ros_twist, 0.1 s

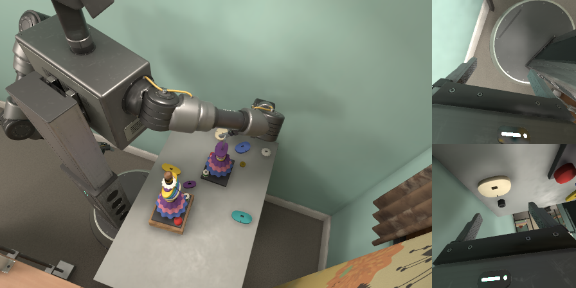R 469 -288 829, -17 61 -77, -97 -26 1, 100. L 44 164 580, 30 -21 -93, -86 -48 -16, 110. Base. Camera -284 -640 1967, 48 25 -84, 58 -81 9

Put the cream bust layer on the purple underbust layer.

right_twist: {linear: {x: 0.016, y: 0.014, z: -0.052}, angular: {x: 0.00, y: 0.00, z: 0.00}}
right_gripper: {position: 0.100}
left_twist: {linear: {x: 0.000, y: 0.000, z: 0.000}, angular: {x: 0.00, y: 0.00, z: 0.00}}
left_gripper: {position: 0.110}
cmd_vel: {linear: {x: 0.000, y: 0.000}, angular: {z: 0.00}}
